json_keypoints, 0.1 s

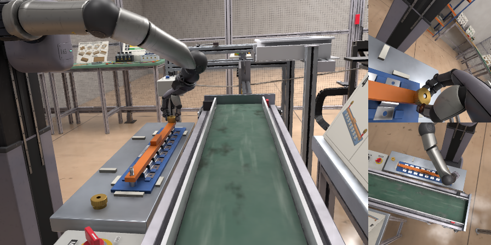R 454 8 886, 0 0 -100, -83 56 0, 20, tips 10 22 104, 21 56 105, 6 53 104, -8 36 47. Base. Camera 656 -964 1138, -16 95 -26, 99 15 -5
{"arm": {"points": [454.6, 7.6, 1006.3, 470.5, -3.5, 886.2, 437.6, 18.9, 886.4], "thumb": [10.1, 22.1, 103.7], "index": [21.1, 56.0, 105.2], "middle": [5.6, 52.8, 104.2], "ring": [-8.2, 35.9, 47.1]}, "base": [0.0, 0.0, 0.000]}

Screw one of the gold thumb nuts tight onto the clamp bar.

{"arm": {"points": [454.5, 7.5, 1006.4, 462.7, 1.4, 886.4, 445.4, 13.3, 886.5], "thumb": [24.0, 50.1, 91.7], "index": [17.5, 39.7, 99.2], "middle": [4.5, 41.2, 98.8], "ring": [-8.2, 35.9, 47.0]}, "base": [0.1, 0.0, 0.000]}
